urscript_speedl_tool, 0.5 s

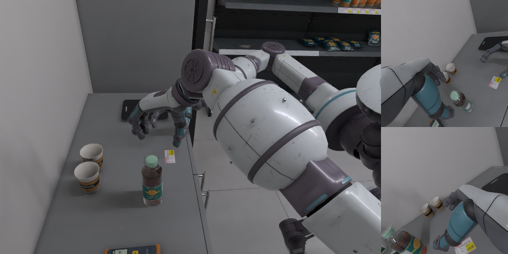R -43 591 754, -35 42 -83, -92 -1 39, 95, tips 21 0 153, 30 116 155, 5 116 155. L -50 445 524, -1 100 0, 93 1 -38, 75, tips 21 -10 153, 30 -106 155, 6 -106 154. Camera 1618, 4 62 79, 100 -7 0

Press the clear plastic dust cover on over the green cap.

speedl(in_tool([0.000, 0.000, 0.000, 0.00, 0.00, 0.00]), a=5) # right
rq_move(51) # right
set_thumb([0.000, 0.000, 0.000]) # right
set_index([0.000, 0.000, 0.000]) # right
set_middle([0.000, 0.000, 0.000]) # right
speedl(in_tool([-0.001, 0.012, -0.019, 0.00, 0.00, 0.00]), a=5) # left
rq_move(93) # left
set_thumb([0.000, 0.000, 0.000]) # left
set_index([0.000, 0.000, 0.000]) # left
set_middle([0.000, 0.000, 0.000]) # left
